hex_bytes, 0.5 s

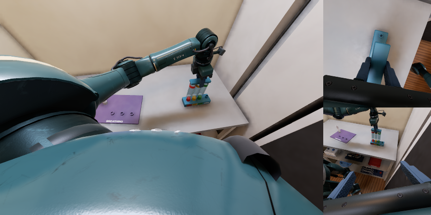R 407 187 -58, -31 58 75, 83 -22 51, 110. L 191 414 437, 17 98 4, 18 1 -98, 31. Base. Head 32 56. Camera 576, 0 82 57, 100 0 0

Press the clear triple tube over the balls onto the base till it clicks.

8008008008008008000007CD813983800800800FFF800800800800800
